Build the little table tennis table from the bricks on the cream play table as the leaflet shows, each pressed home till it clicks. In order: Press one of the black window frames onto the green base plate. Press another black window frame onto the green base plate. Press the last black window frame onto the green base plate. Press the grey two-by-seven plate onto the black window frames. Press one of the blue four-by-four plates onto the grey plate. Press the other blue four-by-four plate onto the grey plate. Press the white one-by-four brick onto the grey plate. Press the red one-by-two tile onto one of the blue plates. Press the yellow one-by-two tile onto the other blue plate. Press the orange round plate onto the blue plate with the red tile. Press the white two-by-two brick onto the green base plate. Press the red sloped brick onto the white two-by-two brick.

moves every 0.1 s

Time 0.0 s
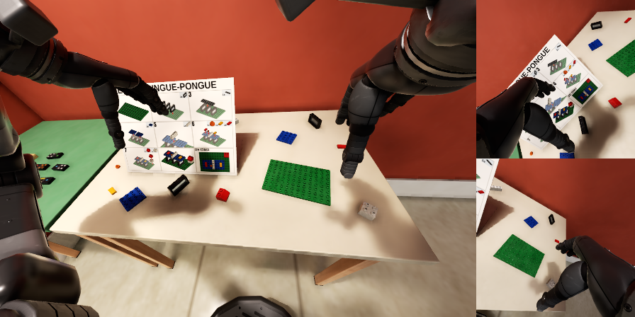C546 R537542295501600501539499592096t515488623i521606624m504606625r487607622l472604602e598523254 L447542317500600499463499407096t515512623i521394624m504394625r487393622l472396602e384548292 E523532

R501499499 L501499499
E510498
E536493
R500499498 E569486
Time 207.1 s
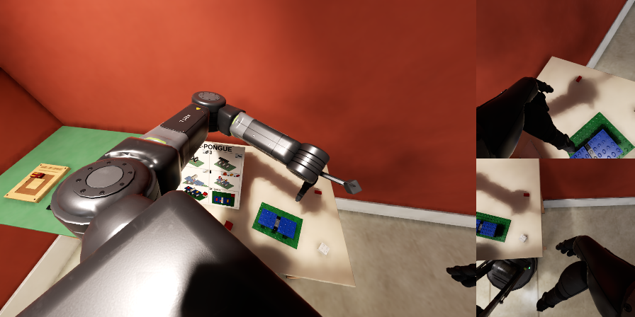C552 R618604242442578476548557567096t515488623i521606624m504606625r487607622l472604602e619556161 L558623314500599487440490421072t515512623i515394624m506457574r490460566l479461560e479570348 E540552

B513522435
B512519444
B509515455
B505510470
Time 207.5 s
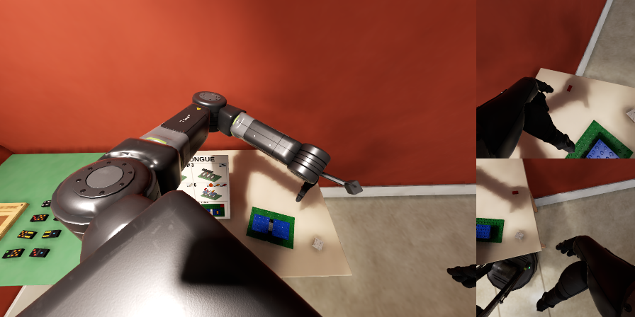C552 R618604242442578476548557567096t515488623i521606624m504606625r487607622l472604602e620556161 L558623314500599487440490421072t515512623i515394624m506457574r490460566l479461560e478570346 E540552

B502504487
hold
hold
hold
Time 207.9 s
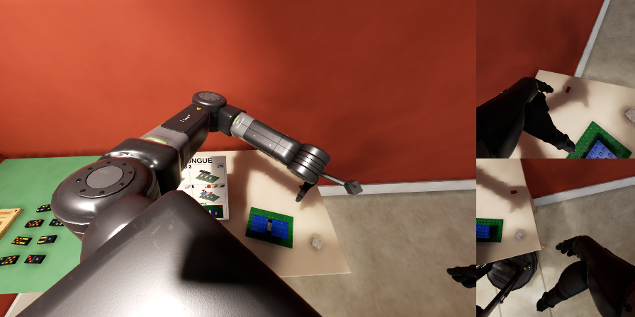C552 R618604242442578476548557567096t515488623i521606624m504606625r487607622l472604602e618556161 L558623314500599488440490421072t515512623i515394624m506457574r490460566l479461560e479570348 E540552

hold
hold
L498499501
hold
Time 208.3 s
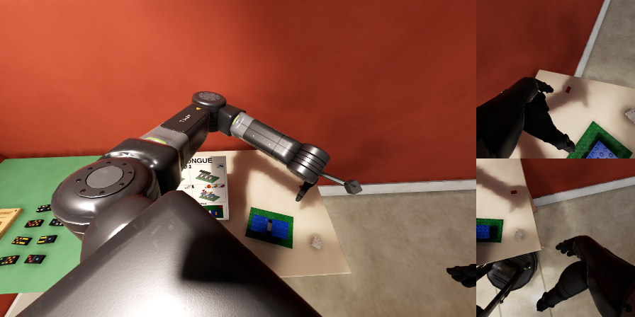C552 R618604242442578476548557567096t515488623i521606624m504606625r487607622l472604602e619556161 L558623314500599487440490421072t515512623i515394624m506457574r490460566l479461560e479570347 E540552

hold
L496500505t500498501i500502501
L491501512500501499500t500495501i500504501
L486503520499501499500i500504501
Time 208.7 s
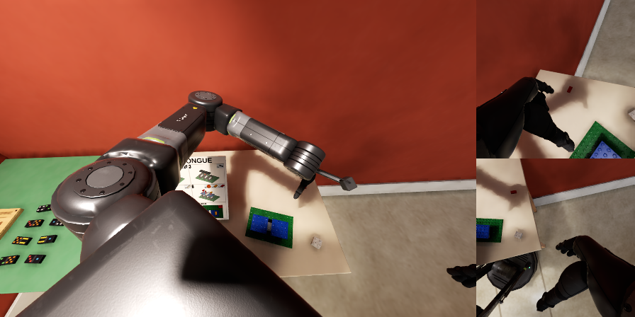C552 R618604242442578476548557567096t515488623i521606624m504606625r487607622l472604602e618556161 L556623317501599487439490421068t515510624i515398625m506457574r490460566l479461560e476570348 E540552

L483504525499501499500t500493501i500506501
L480505530499501498500i500505501
L478506533499502498500
L477507534499502498500e459493502
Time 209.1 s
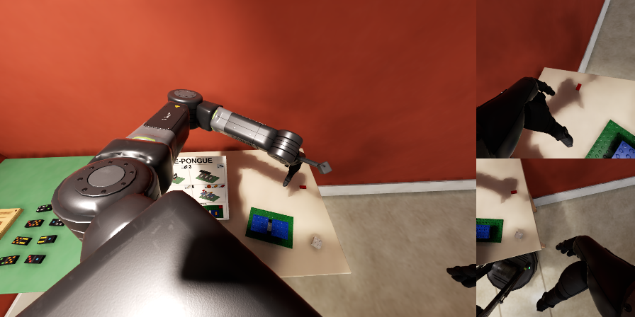C552 R618604242442578476548557567096t515488623i521606624m504606625r487607622l472604602e619556161 L550626327502599486438490422060t515504624i515403626m506457574r490460566l479461560e462570350 E540552

L477507536499502498500
L476506536499502498500
L476506535499502498500t500502499
L476506535499502498500t500495501i500507501m500500499r500500499l500500499
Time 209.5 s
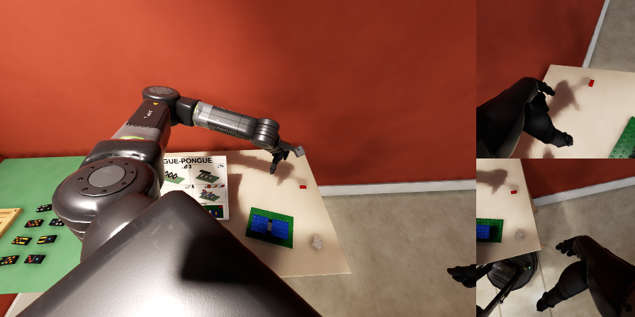C552 R618604242442578476548557567096t515488623i521606624m504606625r487607622l472604602e619556161 L540629343504599484435491425059t515504625i515404626m506457574r490460566l479461560e446567349 E540552

L477506535t500499500i499500500m499500500r500500499l501500500
L476506536499501499500t500495501i500504501
L477506535498502498500t500489501i500509501m500500497r500500497l500500498
R499499500 L476506534t500483501i501516501l500500497e478492494
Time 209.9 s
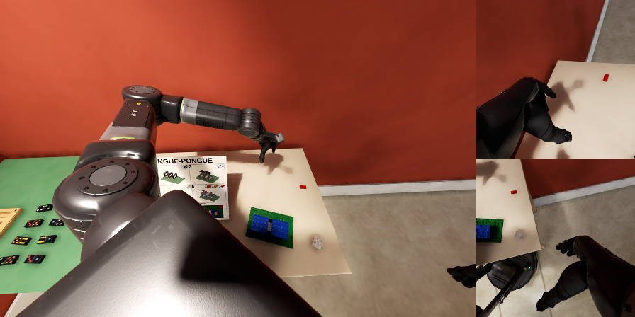C552 R618604242442578476548557567096t515488623i521606624m504606625r487607622l472604602e619556161 L531632358506598482433490427045t516494626i515413627m506456572r490460564l479461558e435565347 E540552

L474507532499501498500t500486500i501513500m501500497r500500497e480491494
L470507526499502498500t499512498i499488498m500500503r500500502l500500502
L466509520499502498500i499483498r500500502l500500502
L462509514499501498500r500500502
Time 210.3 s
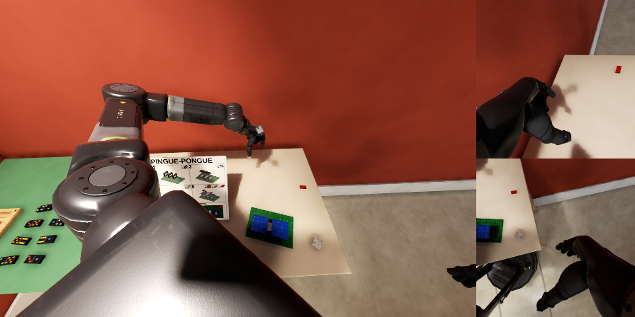C552 R618604242442578476548557567096t515488623i521606624m504606625r487607622l472604602e619556161 L519635368508598480431491428054t515500625i515406626m506457574r490460565l479461559e426562343 E540552

L461509510499501499500t500505499i500496499r500500502l500500501
L459508510498501499500
L460508509498502499500
L460508509499502498500
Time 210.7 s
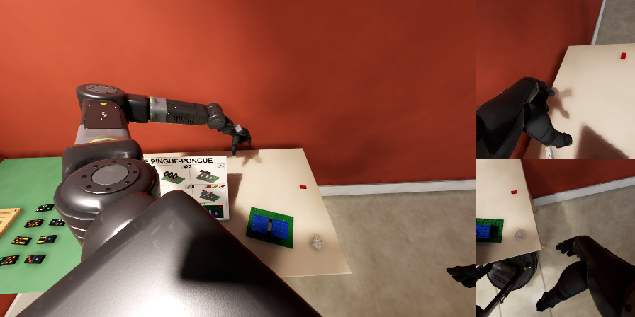C552 R618604242442578476548557567096t515488623i521606624m504606625r487607622l472604602e619556161 L503639372509597478429491430057t515503624i515404625m506456574r490460566l478461559e416560338 E540552

L461509508499502498500
L461509510498501499500
L463509510498501499500
L465508509499501499500
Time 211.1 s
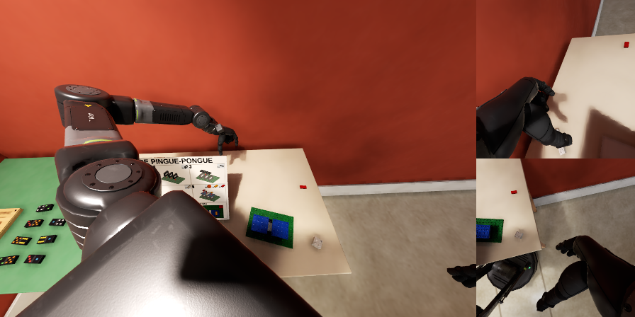C552 R618604242442578476548557567096t515488623i521606624m504606625r487607622l472604602e619556161 L488643375511596476428491431057t515503624i515404625m506456574r490460566l478461559e409557333 E540552

L468507507499501499500
L475505505499501499500
L483503503
L491501502
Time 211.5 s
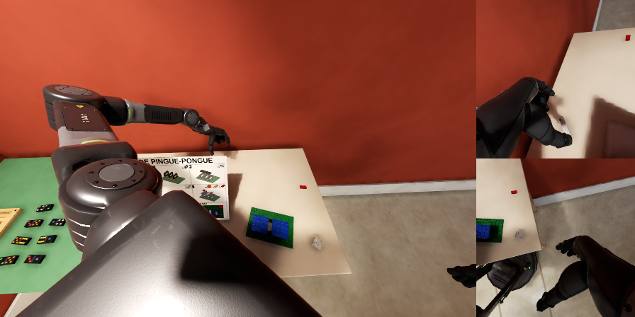C552 R618604242442578476548557567096t515488623i521606624m504606625r487607622l472604602e619556161 L479645377512596475427491432057t515503624i515404625m506456574r490460566l478461559e405556330 E540552

hold
hold
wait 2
L501499499
L502500499
